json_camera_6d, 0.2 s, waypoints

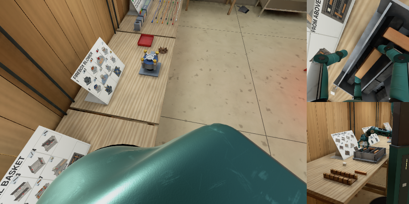R -329 415 639, -24 46 85, 95 31 10, 95, tips 0 -39 153, 55 32 152, -56 33 152. Base. Camera 856, 0 -52 -86
{"arm": {"position": [-0.329, 0.415, 0.639], "rotation": [0.215, -0.831, 0.513, 0.946, 0.307, 0.101], "gripper": 0.095, "thumb": [0.000, -0.039, 0.153], "index": [0.055, 0.032, 0.152], "middle": [-0.056, 0.033, 0.152]}, "base": [0.000, 0.000, 0.000]}

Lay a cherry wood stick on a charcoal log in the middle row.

{"arm": {"position": [-0.329, 0.417, 0.644], "rotation": [0.215, -0.831, 0.513, 0.946, 0.307, 0.102], "gripper": 0.081, "thumb": [0.000, -0.039, 0.152], "index": [0.046, 0.027, 0.152], "middle": [-0.047, 0.027, 0.152]}, "base": [0.000, 0.000, 0.000]}
